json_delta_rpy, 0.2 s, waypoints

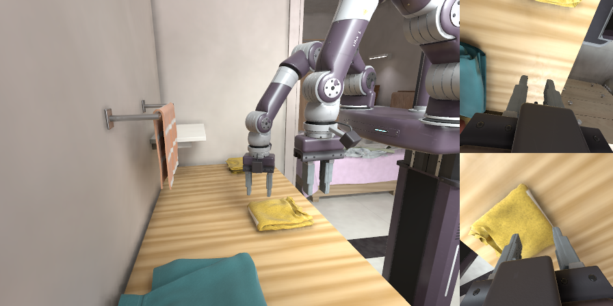R 498 -1 882, -1 0 -100, 92 -39 -1, 54. L 422 219 980, -1 0 -100, -100 0 1, 30. Base. Camera 691 712 1212, -13 -96 -26, -99 15 -3

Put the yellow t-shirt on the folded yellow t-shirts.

{"right": {"position": {"x": 1.3, "y": 1.0, "z": -1.7}, "rotation": {"roll": 0.0, "pitch": 0.1, "yaw": -13.4}}, "left": {"position": {"x": 0.1, "y": -0.3, "z": -0.4}}, "base": {"forward": -0.9, "left": 0.0, "turn_left": 0.0}}
